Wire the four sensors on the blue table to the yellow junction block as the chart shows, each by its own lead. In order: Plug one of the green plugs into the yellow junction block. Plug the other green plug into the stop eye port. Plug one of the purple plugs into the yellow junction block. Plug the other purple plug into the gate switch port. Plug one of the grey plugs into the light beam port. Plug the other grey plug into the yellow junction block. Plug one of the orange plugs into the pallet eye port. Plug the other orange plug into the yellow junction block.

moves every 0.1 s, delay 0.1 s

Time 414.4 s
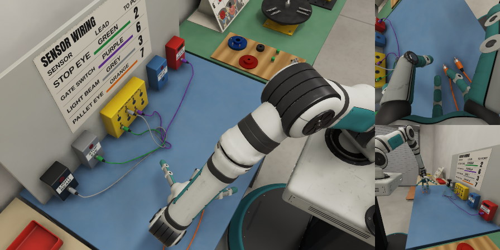C555 R507729355529565570474576440042t500471646i612463629m517524647r483523647l387463629e547607338

R501511502500500498500
R501505501
hold
hold
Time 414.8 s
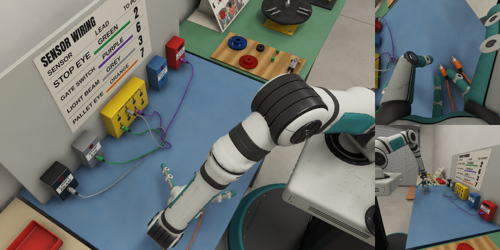C555 R507731355530565570475576440042t500471646i612463629m517524647r483523647l387463629e545609337

hold
R501501501500499500500
R501504501500498500500
R502506501500498500500
R502506500t500501500m499498500r501498500
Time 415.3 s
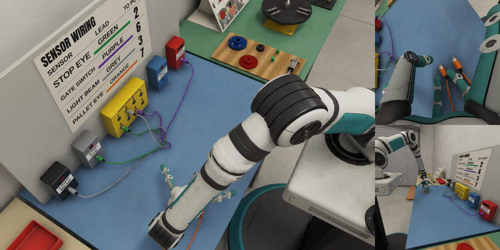C555 R507733355529565571477576440042t500471646i612463629m517524647r483523647l387463629e545610337

R502505500t500502499m498498499r501498499l501500501
R501503500t500506498i499501502m496495498r503495498l503501502
R501502501t500502500i501500500m498498500r501498500l500501500
R501501501t500503501m498497501r502497501l499500499
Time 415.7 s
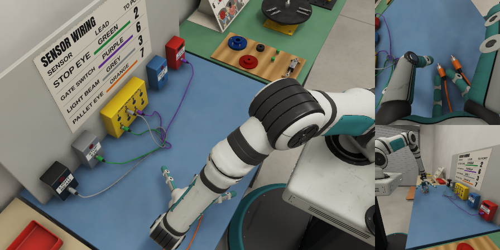C555 R507734355529565571477576440033t500476645i613463629m515520646r485520645l389464631e544611336

R502501501t500502501m498498501r502498501
Rt500504501m497497501r503497501
Rt500505500m497496500r503496500
R501501501t500505500m496496500r504496500
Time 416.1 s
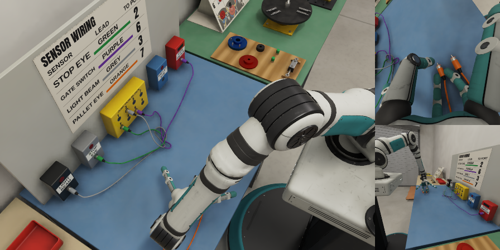C555 R508735355528565570477576439027t500479647i613463629m513517647r486517647l387463629e544612336

R501501500t500505500m496496499r504496499
Rt500503499i499501501m496497498r504497498l501500501
Rt500508496i496501503m493493496r507494496l505502505
Rt500512493i493502506m490490493r510491493l506502505
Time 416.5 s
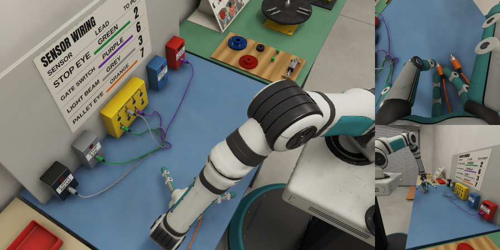C555 R507735355529565571477576439020t500483646i613464629m513514647r487513647l387463629e544612336

Ri494502505r510491494l506502505
Rt500506497i494502505l506502505
Rt500501500i494502505r509497496l506502505
Rt500499501i494502505m491498497r508498497l506502505
